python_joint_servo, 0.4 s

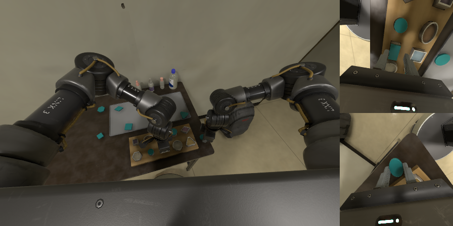R joints 80 31 -115 121 -67 -23 107, 378 -217 44, 0 1 -100, -94 35 0, 35. L joints 84 -3 -114 116 -71 -16 130, 332 21 75, 1 0 -100, 98 21 1, 41. Torso joints 755. Base. Camera 121 -6 688, 56 -3 -83, -5 -100 0
right.servo_j([1.397, 0.547, -2.009, 2.106, -1.172, -0.394, 1.873])
right.gripper.move(0.035)
left.servo_j([1.471, -0.060, -1.991, 2.025, -1.242, -0.274, 2.277])
left.gripper.move(0.041)
torso.move(0.755)
base.move(0.000, 0.000, 0.000)

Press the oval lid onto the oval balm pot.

right.servo_j([1.465, 0.403, -1.975, 2.140, -1.235, -0.324, 1.961])
right.gripper.move(0.025)
left.servo_j([1.558, 0.185, -2.001, 2.071, -1.198, -0.222, 2.112])
left.gripper.move(0.059)
